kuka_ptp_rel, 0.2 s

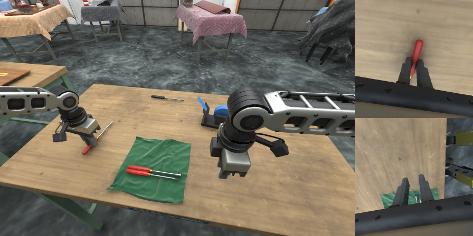R joints 82 39 -91 125 82 -89 -1, 331 -108 951, 0 0 -100, -100 5 0, 22. L joints 96 55 -124 87 96 -61 15, 466 350 864, 0 -1 -100, 23 97 0, 13. Torso joints 447. Base. Camera 123 4 1326, 73 3 -68, 5 -100 0

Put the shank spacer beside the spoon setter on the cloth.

L: PTP_REL {A1 0.43, A2 0.24, A3 0.12, A4 0.32, A5 0.01, A6 -0.47, A7 0.05}
L: GRIP(6.4)
